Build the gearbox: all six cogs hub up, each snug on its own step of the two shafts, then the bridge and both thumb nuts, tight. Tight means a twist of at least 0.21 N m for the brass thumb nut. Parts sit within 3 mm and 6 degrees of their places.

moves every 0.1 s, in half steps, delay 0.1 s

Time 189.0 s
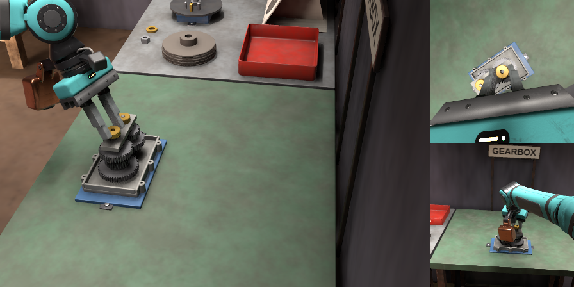C538 R449652453538589476448500415027

hold
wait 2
R500500500
R498502501
R497504500
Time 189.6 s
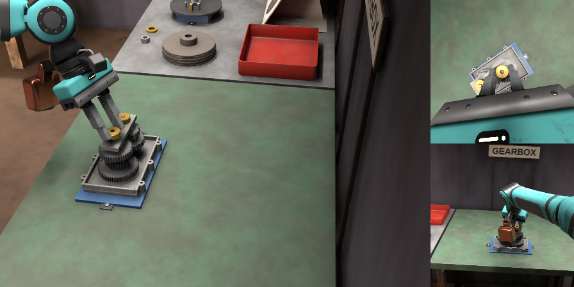C538 R449653453538589476448500415027

R497504500
hold
R497502500
hold
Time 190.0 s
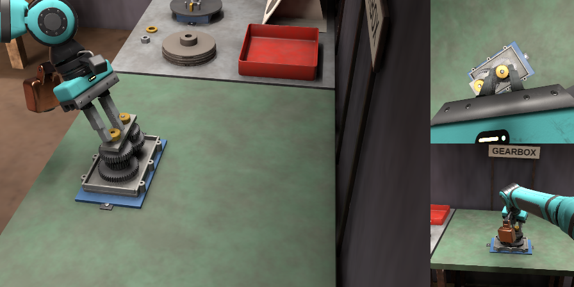C538 R449653453538589476448500415027

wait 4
R498500501
R498498501500500500515
R498498501500500500513
hold
hold
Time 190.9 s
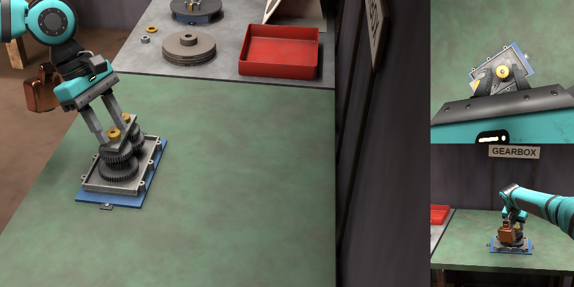C538 R449653453538589476448500415040

hold
hold
R499498498502496503500
R499498498505492506500
R499498498507488510500
